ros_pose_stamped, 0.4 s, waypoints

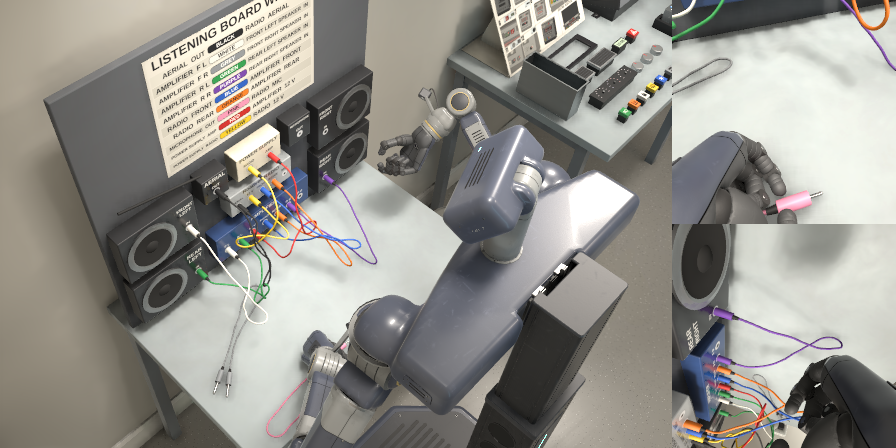R 498 -241 256, 36 93 3, -8 7 -99, 13, tips 17 27 106, 17 67 108, 6 44 74, -10 40 66, -21 39 60. L 303 84 -1, -15 -51 -85, -99 3 15, 5, tips 18 -32 106, 19 -61 107, 7 -44 74, -10 -40 66, -21 -39 59. Base. Camera -272 718 1571, 42 -45 -79, -71 -70 2
right_pose: {position: {x: 0.4984, y: -0.2411, z: 0.2562}, orientation: {x: -0.676, y: 0.160, z: -0.095, w: 0.713}}
right_gripper: {position: 0.0130}
right_thumb: {thumb_x: 0.0172, thumb_y: 0.0273, thumb_z: 0.1061}
right_index: {index_x: 0.0174, index_y: 0.0668, index_z: 0.1076}
right_middle: {middle_x: 0.0060, middle_y: 0.0438, middle_z: 0.0741}
right_ring: {ring_x: -0.0096, ring_y: 0.0401, ring_z: 0.0658}
right_little: {little_x: -0.0214, little_y: 0.0392, little_z: 0.0595}
left_pose: {position: {x: 0.3027, y: 0.0844, z: -0.0012}, orientation: {x: 0.683, y: -0.677, z: 0.130, w: 0.241}}
left_gripper: {position: 0.0049}
left_thumb: {thumb_x: 0.0178, thumb_y: -0.0322, thumb_z: 0.1062}
left_index: {index_x: 0.0185, index_y: -0.0606, index_z: 0.1074}
left_middle: {middle_x: 0.0067, middle_y: -0.0436, middle_z: 0.0741}
left_ring: {ring_x: -0.0097, ring_y: -0.0398, ring_z: 0.0656}
left_little: {little_x: -0.0212, little_y: -0.0388, little_z: 0.0593}
base: {forward: 0.0000, left: 0.0000, turn_left: 0.000}

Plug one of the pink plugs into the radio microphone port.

right_pose: {position: {x: 0.4984, y: -0.2409, z: 0.2562}, orientation: {x: -0.676, y: 0.160, z: -0.095, w: 0.713}}
right_thumb: {thumb_x: 0.0173, thumb_y: 0.0274, thumb_z: 0.1069}
right_index: {index_x: 0.0174, index_y: 0.0667, index_z: 0.1076}
right_middle: {middle_x: 0.0057, middle_y: 0.0442, middle_z: 0.0733}
right_ring: {ring_x: -0.0097, ring_y: 0.0406, ring_z: 0.0656}
right_little: {little_x: -0.0212, little_y: 0.0393, little_z: 0.0596}
left_pose: {position: {x: 0.3025, y: 0.0844, z: -0.0025}, orientation: {x: 0.684, y: -0.676, z: 0.130, w: 0.242}}
left_gripper: {position: 0.0039}
left_thumb: {thumb_x: 0.0178, thumb_y: -0.0304, thumb_z: 0.1063}
left_index: {index_x: 0.0189, index_y: -0.0553, index_z: 0.1082}
left_middle: {middle_x: 0.0067, middle_y: -0.0434, middle_z: 0.0733}
left_ring: {ring_x: -0.0096, ring_y: -0.0408, ring_z: 0.0661}
left_little: {little_x: -0.0210, little_y: -0.0387, little_z: 0.0593}
base: {forward: 0.0001, left: 0.0001, turn_left: 0.000}
